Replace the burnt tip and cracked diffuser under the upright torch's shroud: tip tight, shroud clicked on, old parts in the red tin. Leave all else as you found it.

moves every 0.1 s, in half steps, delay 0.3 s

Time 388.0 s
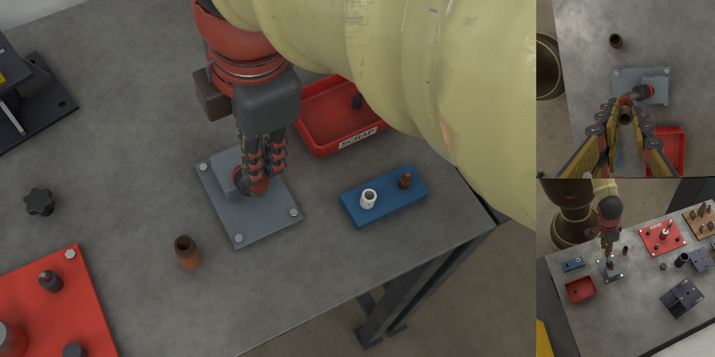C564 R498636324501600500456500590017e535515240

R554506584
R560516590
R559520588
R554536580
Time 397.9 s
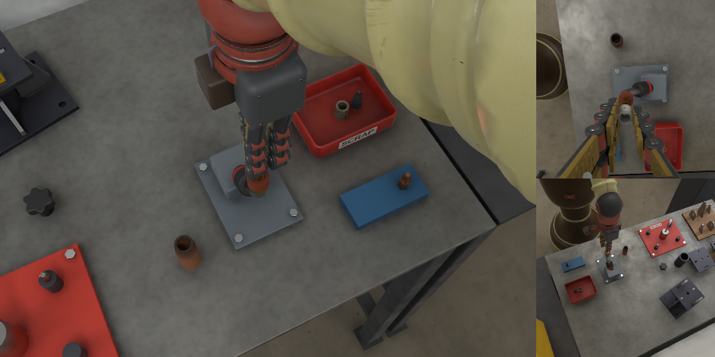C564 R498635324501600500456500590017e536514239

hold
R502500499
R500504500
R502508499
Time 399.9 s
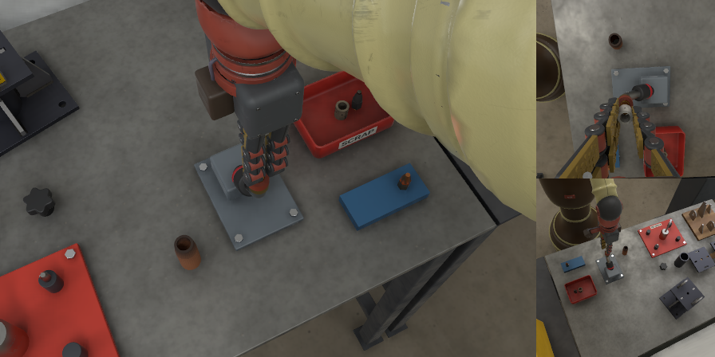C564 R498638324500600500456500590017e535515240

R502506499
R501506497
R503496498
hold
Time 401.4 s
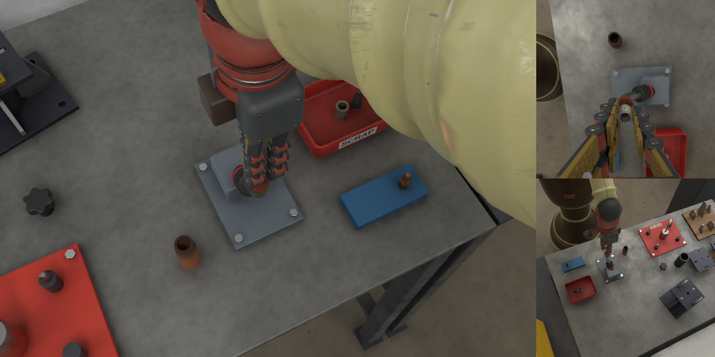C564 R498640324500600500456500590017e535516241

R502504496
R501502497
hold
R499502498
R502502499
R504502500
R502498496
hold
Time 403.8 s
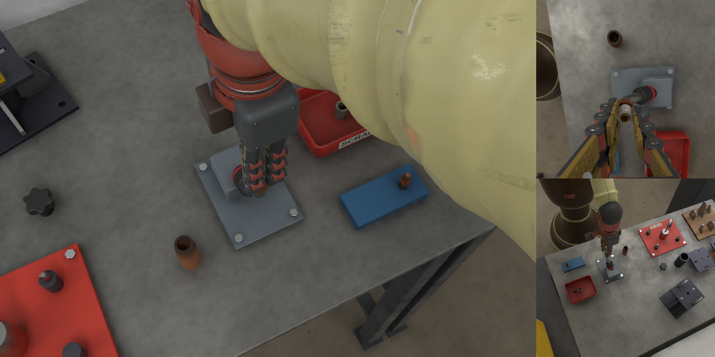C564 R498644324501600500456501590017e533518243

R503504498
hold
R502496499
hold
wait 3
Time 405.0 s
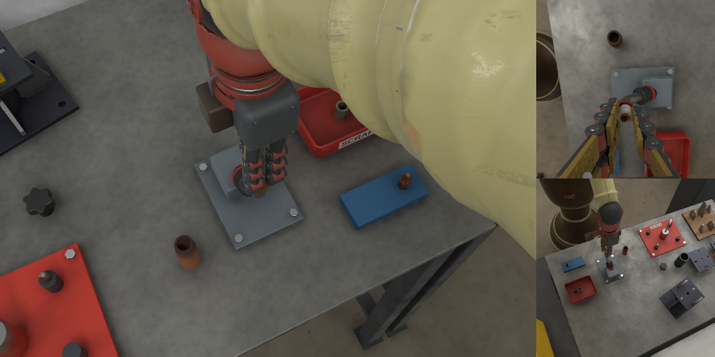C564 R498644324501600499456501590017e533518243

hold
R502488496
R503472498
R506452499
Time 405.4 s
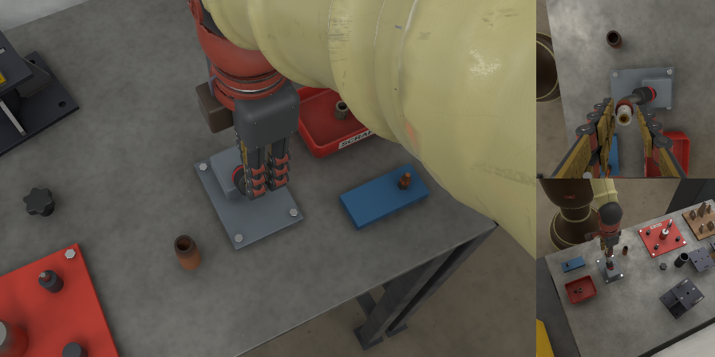C564 R497644324501600499456501590031e534518243

R512438500
R526442501500494500500
R552464507500484500500
R581484514500476500500
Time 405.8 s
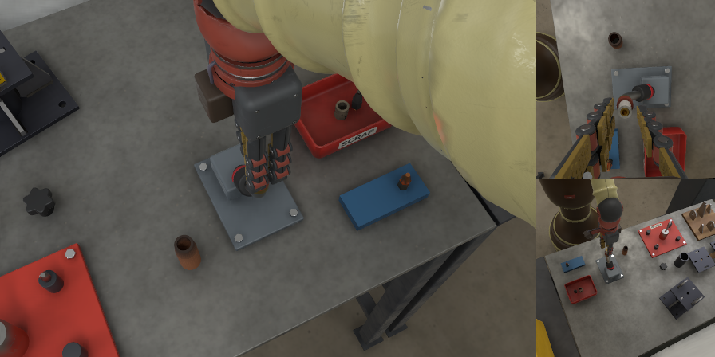C564 R498638324501600500456500590031e534516241

R600498519500474500500
R608502520500474500500
R609506519500474500500
R608514517502472499500
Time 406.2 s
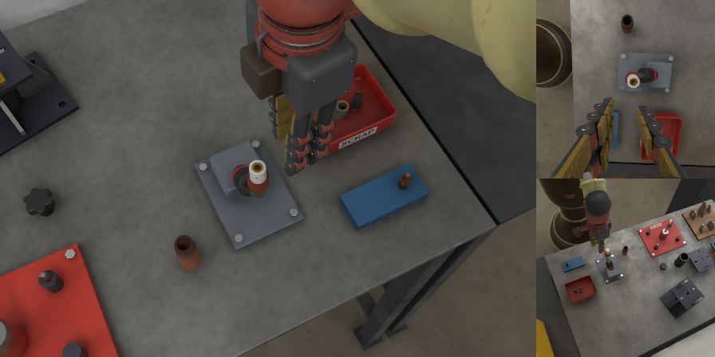C564 R510632326501600500446500584031e540512239

R601532516502472499500
R588552514502472499500
R569574512502474499500
R548584507502476499500
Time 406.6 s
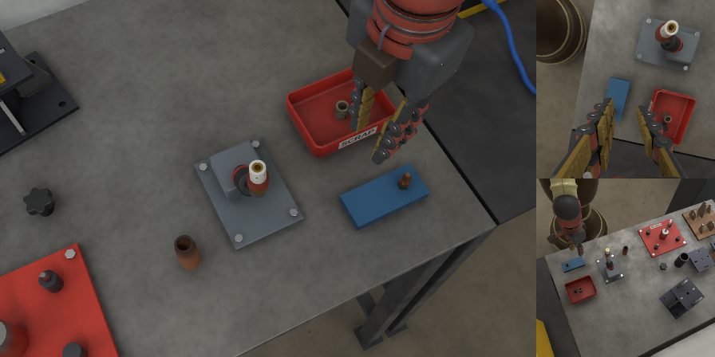C564 R532634330500600500430500572031e549512241

R526582501500482500500
R512566500502490499500
R503544498502496499500
R501524497
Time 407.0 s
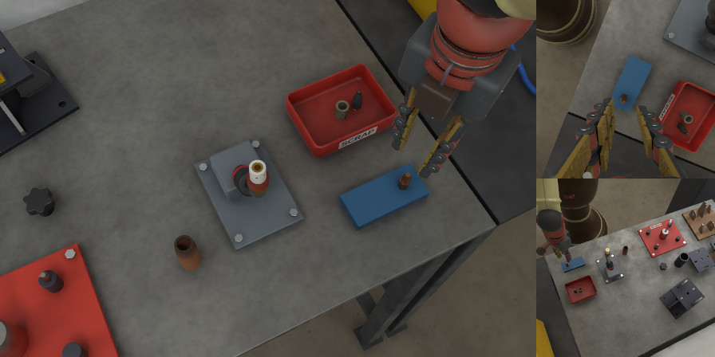C564 R545650333499600500418500558031e555518247

R501508497
hold
hold
hold
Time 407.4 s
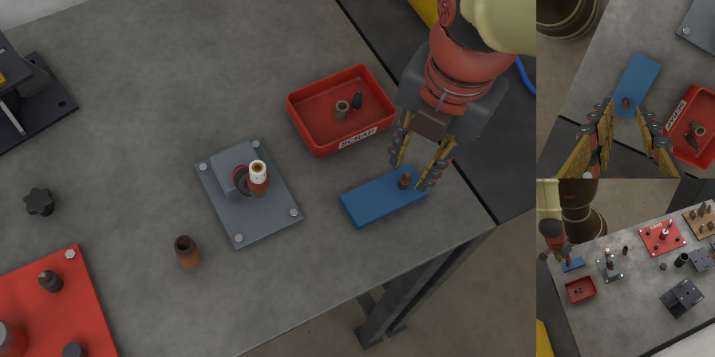C564 R545659333500600500417500555031e555523251

R502512499500500500503
R502528499500500500503
R502542499500500500503
R502542499501500502503
R501534497501500502495
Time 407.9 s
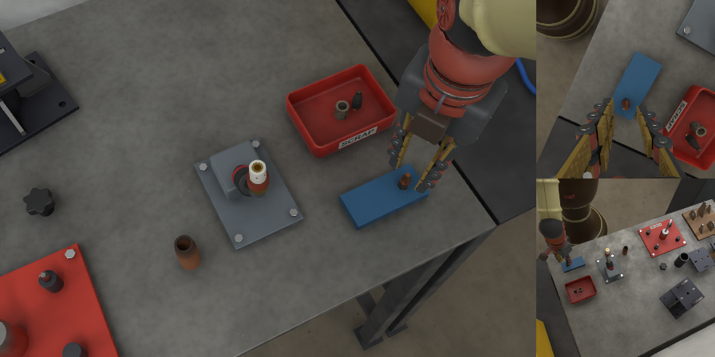C564 R545660333500600500417500555031e555523252

R502520499
R502508499
R502502499502500499505
hold
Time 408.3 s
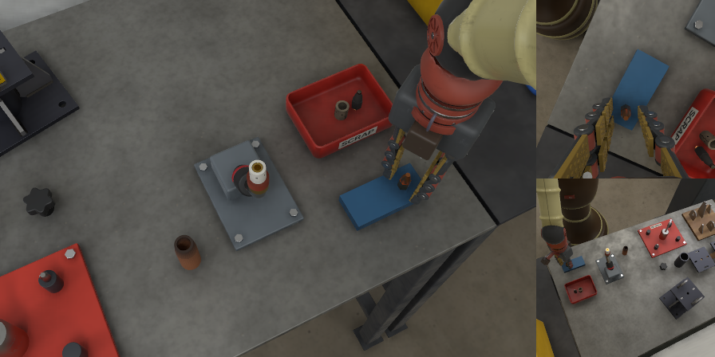C564 R545669333499600500417499555034e555528256

R501496497500500500500
hold
hold
hold
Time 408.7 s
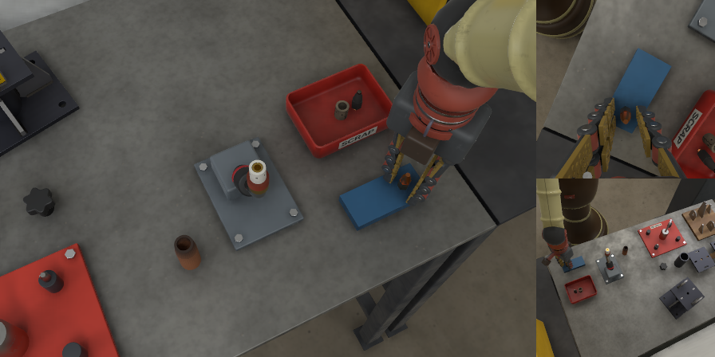C564 R545671333500600501417499555029e554529256

R502496499500500500478
hold
hold
hold
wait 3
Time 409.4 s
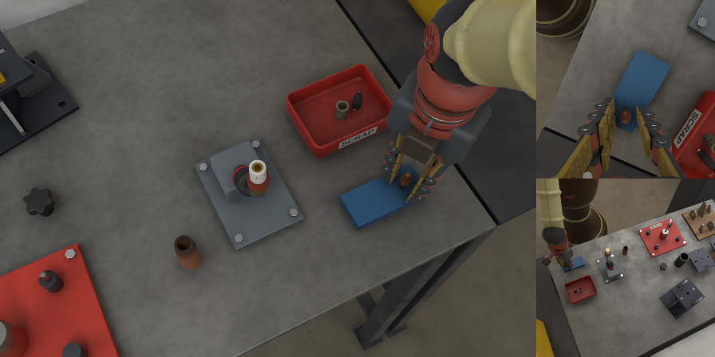C564 R545670333500600500417500555029e554529256

hold
hold
hold
hold
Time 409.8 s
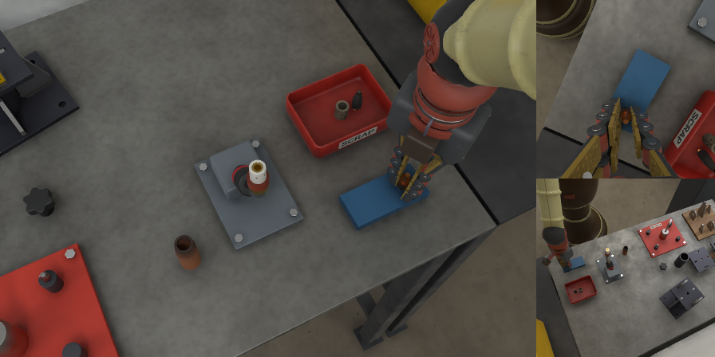C564 R545670333500600500417500555013e554529256

hold
R503490498
R503480498
R502460499500498500500
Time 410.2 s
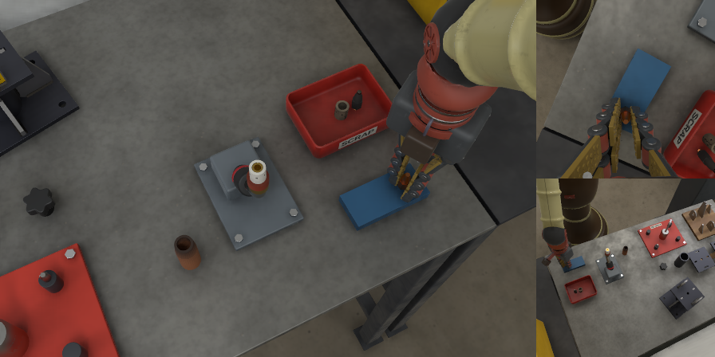C564 R545670333500600500417500555013e554529256

R501440497500494500500
R501420497500488500500
R501402497500478500500
R494394497500472500500
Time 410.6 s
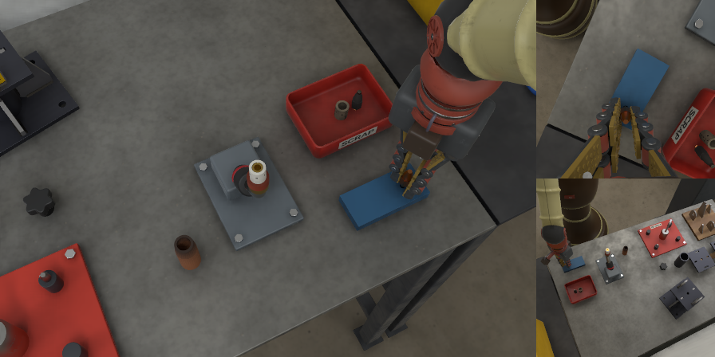C564 R545667333500600500416499555012e555527255

R484392495498470501500
R465404490497468499500
R443414489500468500500
R421438483500468500500
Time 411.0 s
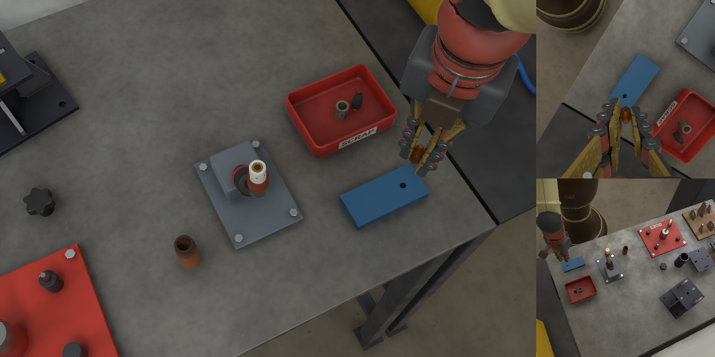C564 R545648333499600501410499543012e555517247

R406458480500470500500
R399480476498470501500
R398490477498470501500
R399496476498472501500
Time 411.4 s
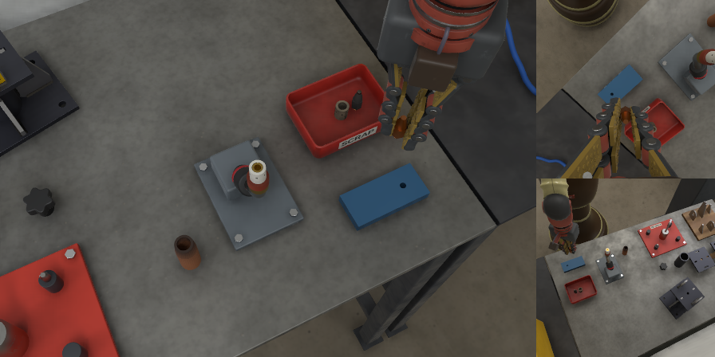C564 R534631331500600501402499522012e551511240

R405498478501478502500
R417502480501486502500
R438512484
R462520489
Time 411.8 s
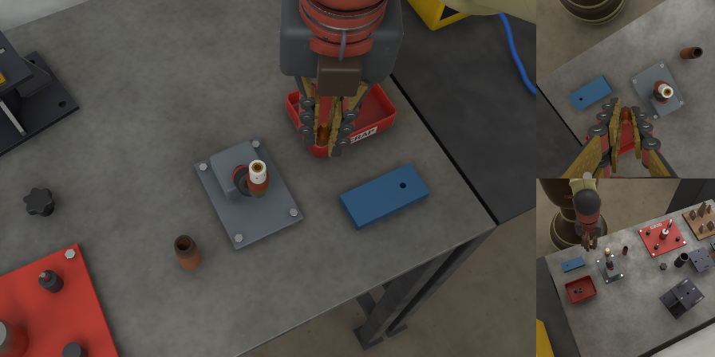C564 R512629327501600500400501501012e542511238

R485522494499500503500
R499514498
hold
hold
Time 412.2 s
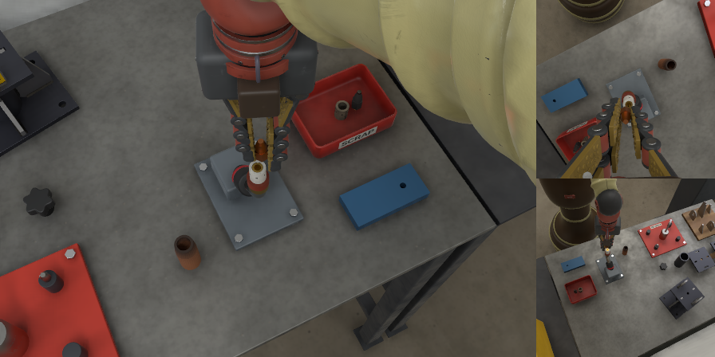C564 R498632324501600500400501494012e536513238

hold
R501496497
R501498497
R502502499
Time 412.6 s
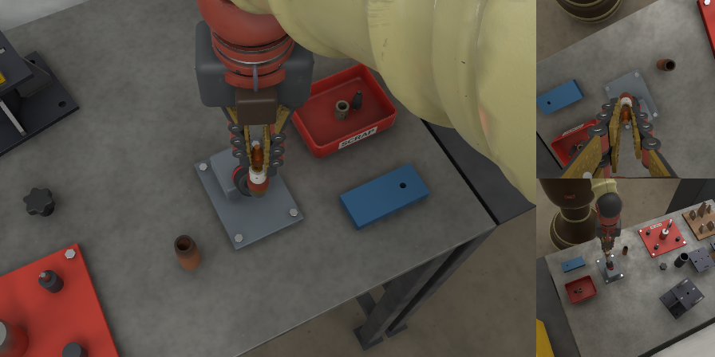C564 R498634324500600500400500494012e536514239

R503506498
R503508498
R503506498
R503506498
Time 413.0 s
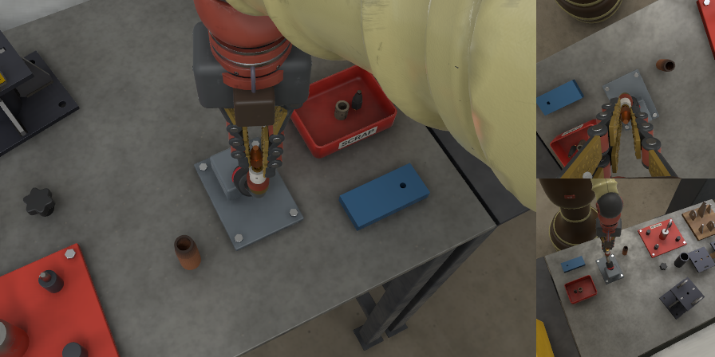C564 R497635324500600500400500494012e535514239

R503504498
R503496498
hold
hold
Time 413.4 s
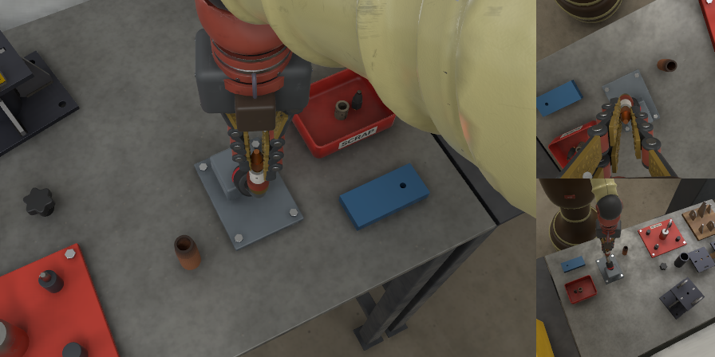C564 R498637324500600500400500494012e535515240

hold
hold
hold
R503498498
R503498498500508500500
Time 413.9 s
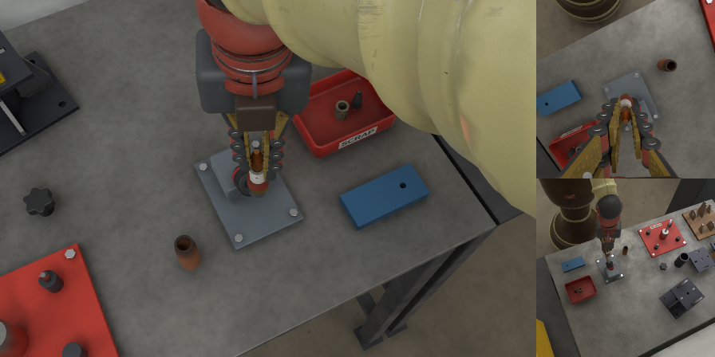C564 R498637324500600500400500494012e535515240

R503498498500546500500
R503500498500586500500
R503500498500608500500
R503500498500612500500
R503500498498612501500
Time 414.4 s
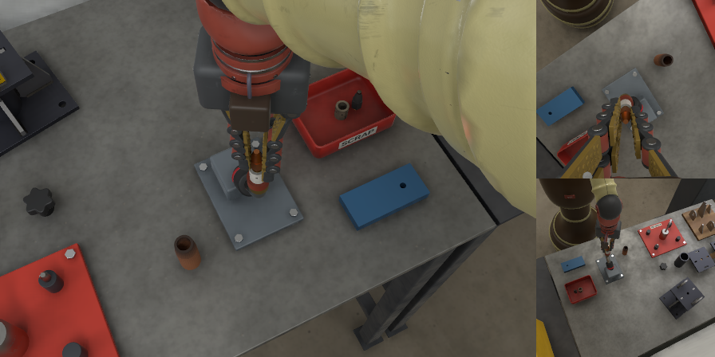C564 R498637324499600500401499515012e535515240

R503500498498614501500
R503500498498614501500
R503500498500614500500
R503500498500612500500
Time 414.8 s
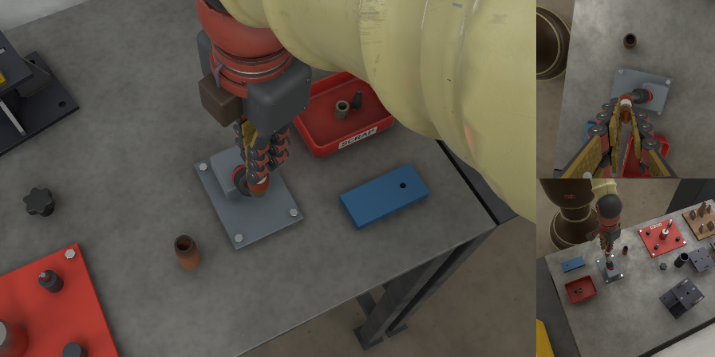C564 R498637324499600500442499581012e535515240

R502500499498612501500
R502500499498614501500
R502500499498614501500
R502500499500614500500
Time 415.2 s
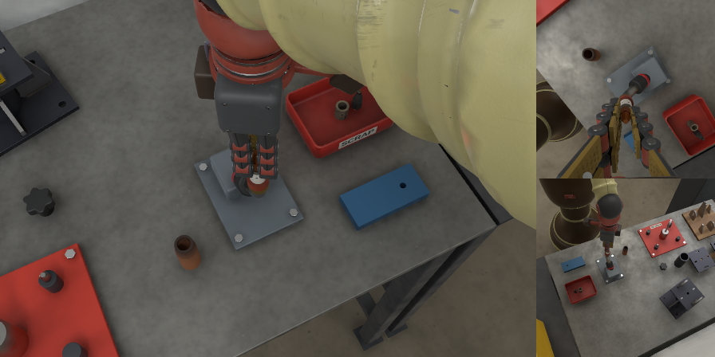C564 R498637324500600501519499598012e535515239

R502500499500614500500
R502500499498614501500
R502500499498614501500
R502500499498614501500
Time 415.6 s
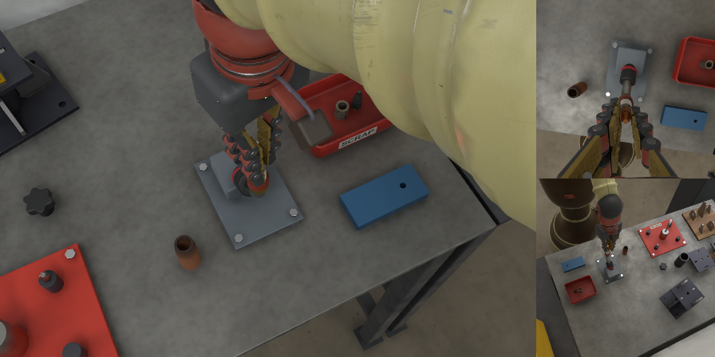C564 R498637323501600501584499554012e535515240

R502500499500612500500
R502500499500612500500
R502500499500614500500
R502500499500614500500
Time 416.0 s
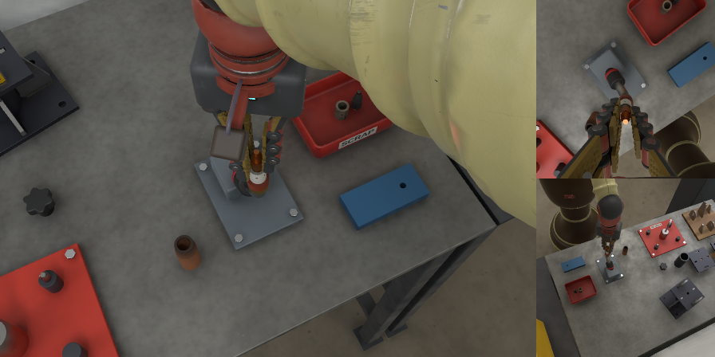C564 R498637324501600500597499476012e535515240

R502500499500614500500
R503500498498614501500
R503500498498614501500
R503500498500612500500
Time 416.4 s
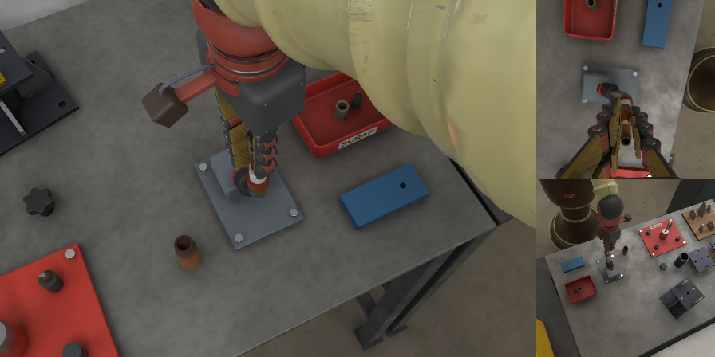C564 R498637324501600500550499413012e535515240

R503500498500612500500
R503500498498614501500
R503500498498606501500
R503500498500568500500
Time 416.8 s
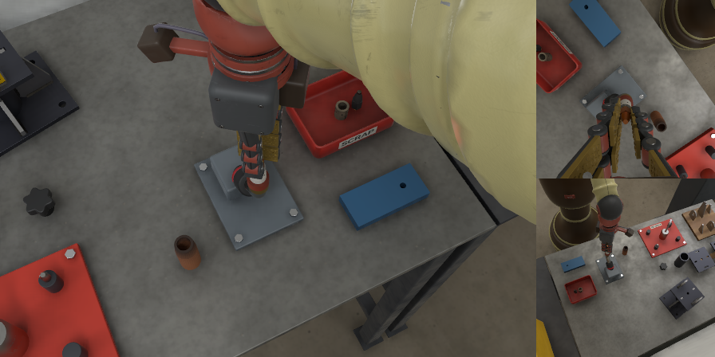C564 R498637324500600500472500404012e535515240

R503500498500528500500
hold
hold
R503496498500500500500
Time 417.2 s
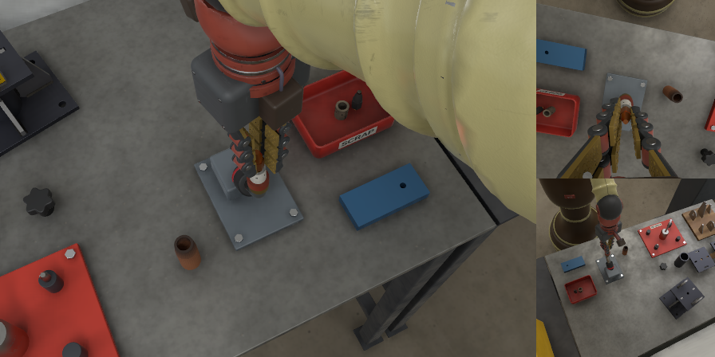C564 R498637324500600500422500437012e535515240

hold
hold
hold
R503496498500500500500
hold
